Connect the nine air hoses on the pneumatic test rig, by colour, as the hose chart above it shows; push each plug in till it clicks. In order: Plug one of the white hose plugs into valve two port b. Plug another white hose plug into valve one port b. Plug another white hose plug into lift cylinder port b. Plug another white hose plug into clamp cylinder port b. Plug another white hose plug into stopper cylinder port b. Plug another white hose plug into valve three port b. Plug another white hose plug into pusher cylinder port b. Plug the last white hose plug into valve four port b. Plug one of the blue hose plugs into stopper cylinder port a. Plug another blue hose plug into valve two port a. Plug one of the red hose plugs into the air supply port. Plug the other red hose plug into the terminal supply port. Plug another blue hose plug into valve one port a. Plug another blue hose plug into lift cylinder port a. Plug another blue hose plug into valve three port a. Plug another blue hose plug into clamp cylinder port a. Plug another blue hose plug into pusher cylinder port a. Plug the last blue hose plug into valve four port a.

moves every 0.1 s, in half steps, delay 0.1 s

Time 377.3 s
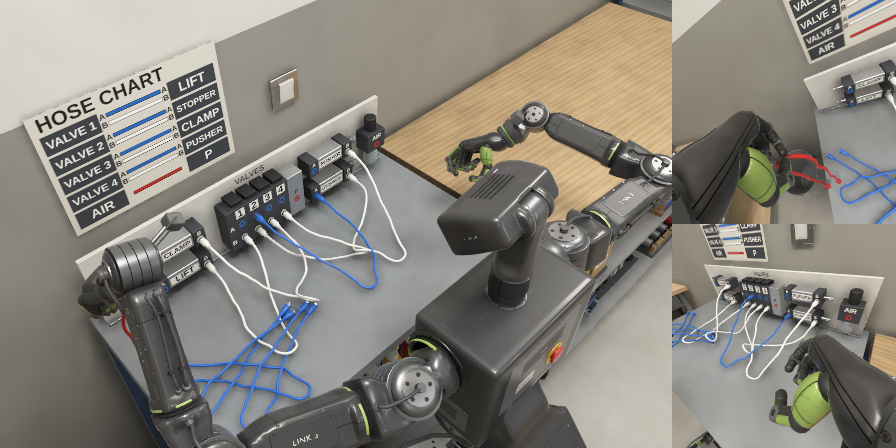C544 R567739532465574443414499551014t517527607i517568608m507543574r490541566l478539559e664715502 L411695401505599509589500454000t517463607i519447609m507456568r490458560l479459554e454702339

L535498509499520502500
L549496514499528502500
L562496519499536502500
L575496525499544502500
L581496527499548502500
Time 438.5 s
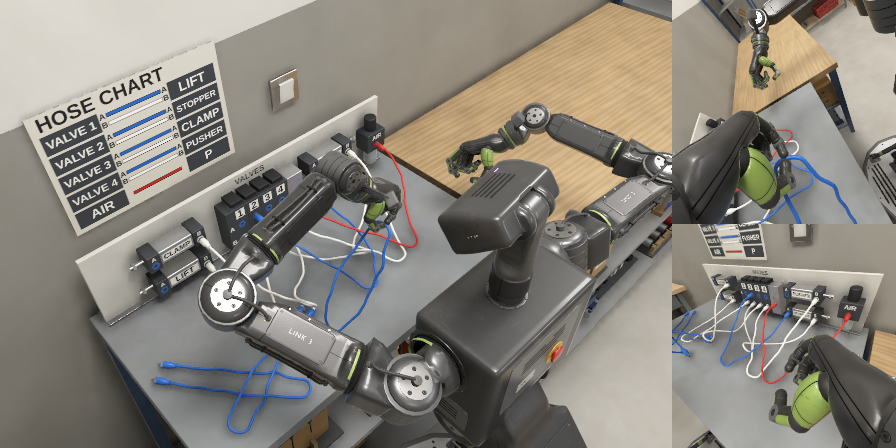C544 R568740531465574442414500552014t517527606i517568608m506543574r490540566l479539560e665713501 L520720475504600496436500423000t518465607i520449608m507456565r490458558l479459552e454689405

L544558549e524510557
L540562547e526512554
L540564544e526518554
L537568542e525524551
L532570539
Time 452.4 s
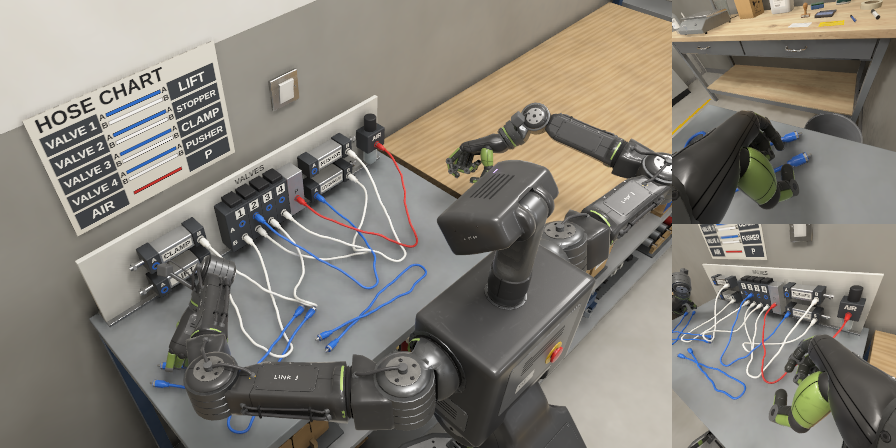C544 R568740531465574442414500552014t517527606i517568608m506543574r490540566l479539560e665713500 L404776431456590504509500600013t518473608i517434608m506457574r490459564l479461559e444724382

Lr500501501
hold
Lr500501501
hold
L499494494498502499500
L496488492498506499500
L485480483495516497500t498511502i498489501
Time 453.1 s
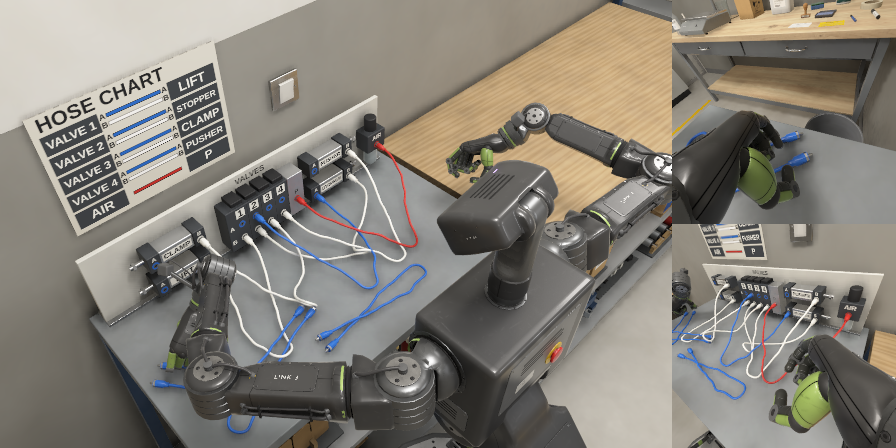C544 R568740531465574442414500552014t517527606i517568608m506543574r490540566l479539560e665713500 L404775430456590504510501599014t518474607i517432608m506456574r490460566l479461560e444723382

L473472472489530495500t498515510i498480515
L462472460482546495500t498523516i498469517
L453482448477558494500t498529513i500475512
L451496447476560496500t502524507
L452508453478556497500t501513501i501493499e508488432
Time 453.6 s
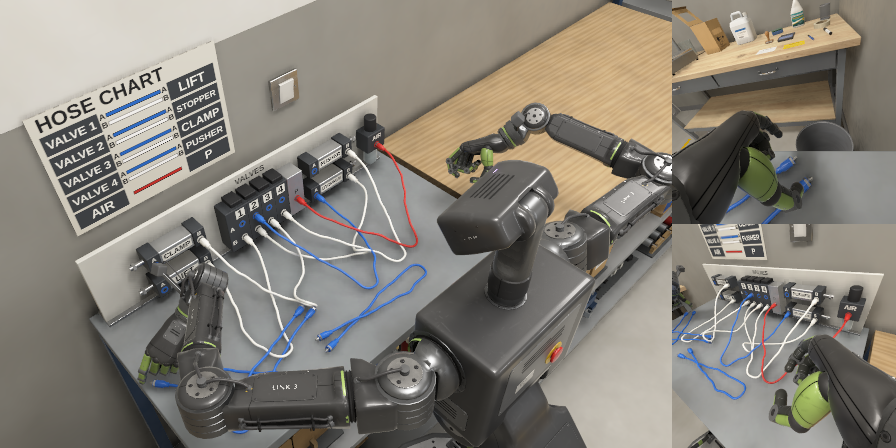C544 R568740531465574442414500552014t517527606i517568608m506543574r490540566l479539560e665713500 L395770421463593506547513587061t515503624i515399625m506456574r490460566l479461560e444719366

L464522463481544499500t500505499
L479534478488528499500
L491538492494514501500
L498528503
L504518519
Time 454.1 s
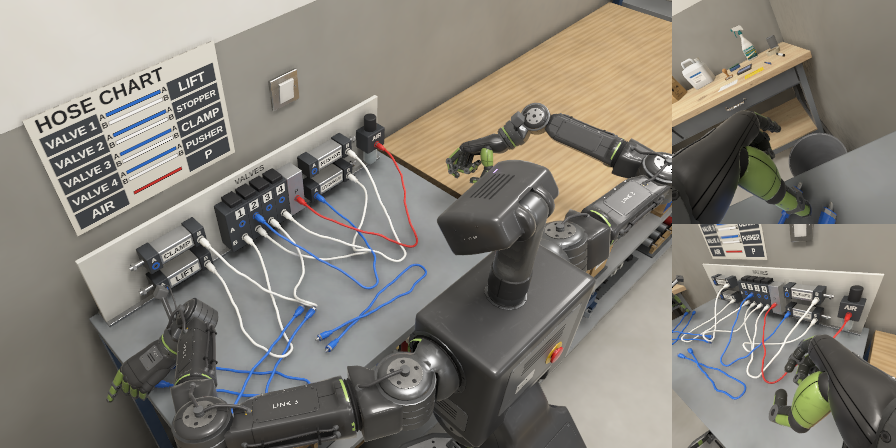C544 R568740531465574442414500552014t517527606i517568608m506543574r490540566l479539560e665713500 L388778414466594505571522567072t515512623i516394624m506456574r490460566l479461560e445720359

L508508534
L512500547
L518500556
L521498558500500500500e495498553
L521498554
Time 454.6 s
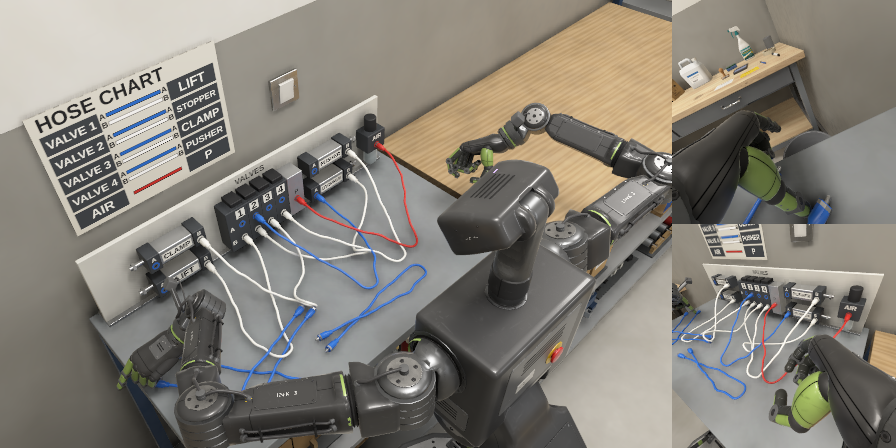C544 R568740531465574442414500552014t517527606i517568608m506543574r490540566l479539560e665713500 L391779426466594505570522567072t515512623i516394624m506456574r490460566l479461560e443721371

L518494541
L513486523
L506468509t500484501i500516501
L499450497t500483500i500517500
L497434491t500485497i500515496
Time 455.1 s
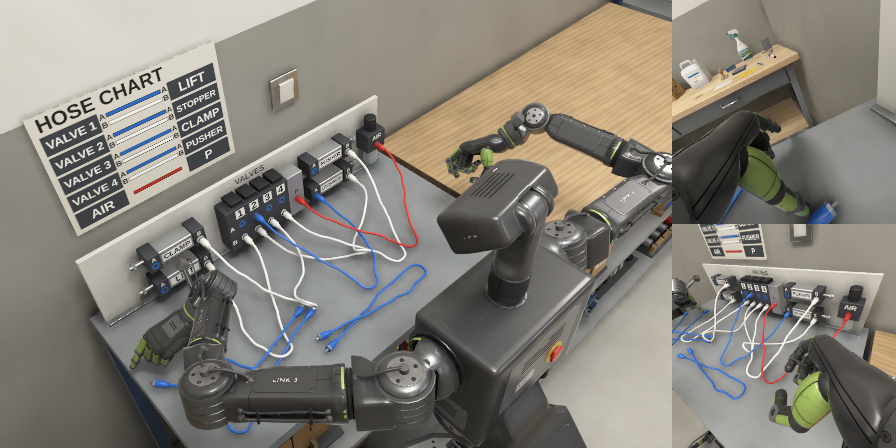C544 R568740531465574442414500552014t517527606i517568608m506543574r490540566l479539560e665713500 L394775434466594505570522567060t515505624i516403625m506456574r490460566l479461560e443719376

L498422492t500490491i500514483e501466488
L499422494t500488484i500512484e501462491
L498426496t501489486i501510488
L499444497t501489491i501510497
L499462497t501490496i501505499
